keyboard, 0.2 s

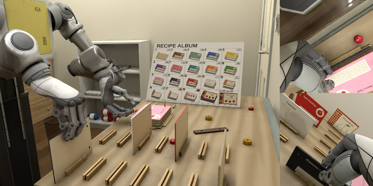R -179 246 588, 0 100 0, 96 0 -28, 0, tips 17 40 134, 24 56 136, 7 56 135, -11 53 132. L -42 288 905, 85 41 -32, 42 -91 -5, 11, tips 16 -37 134, 25 -65 135, 6 -64 135, -12 -65 131. Base. Camera 1198, -1 25 97, 100 4 0

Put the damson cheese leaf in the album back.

R> thumb 1 4 -1 index 0 -2 -1 ring 0 -1 -1 L> a5 s1 x1
